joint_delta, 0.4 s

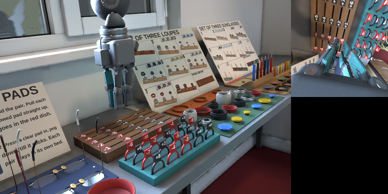R joints 149 3 35 108 -25 -50 -33, 643 45 105, 1 0 -100, -98 18 -1, 13. Torso joints 405. Camera 198 463 294, 63 -72 -30, -77 -64 -8

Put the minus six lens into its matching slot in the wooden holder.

R506451545547512554532500
